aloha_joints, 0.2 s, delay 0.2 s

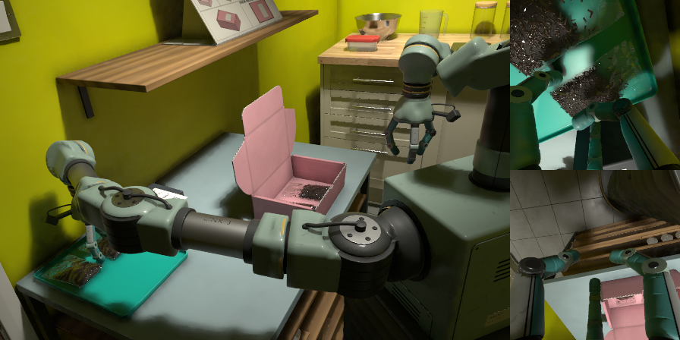R joints 104 35 -73 119 -117 133 129, 384 -139 943, 0 1 -100, 1 100 1, 47, tips 0 -32 146, 27 16 146, -27 16 146. L joints 99 61 -94 44 -121 113 -12, 517 616 824, 7 -7 -99, 74 67 0, 72, tips 0 -20 111, 49 -28 146, -49 -28 147. Torso joints 184. Base. Camera -357 476 1413, 85 -24 -48, -32 -94 -8
[1.719, 1.067, -1.648, 0.769, -2.113, 1.969, -0.205, 0.51, 0.000, -0.020, 0.111, 0.049, -0.028, 0.146, -0.049, -0.028, 0.147, 1.818, 0.618, -1.277, 2.069, -2.035, 2.326, 2.255, 0.33, 0.000, -0.032, 0.146, 0.027, 0.016, 0.146, -0.027, 0.016, 0.146, 0.184, 0.000, 0.000, 0.000]

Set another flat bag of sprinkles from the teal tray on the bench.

[1.720, 1.073, -1.648, 0.769, -2.112, 1.969, -0.210, 0.51, 0.000, -0.021, 0.109, 0.049, -0.028, 0.147, -0.048, -0.029, 0.146, 1.818, 0.618, -1.277, 2.069, -2.035, 2.326, 2.255, 0.33, 0.000, -0.032, 0.146, 0.027, 0.016, 0.146, -0.028, 0.016, 0.146, 0.184, 0.000, 0.000, 0.000]
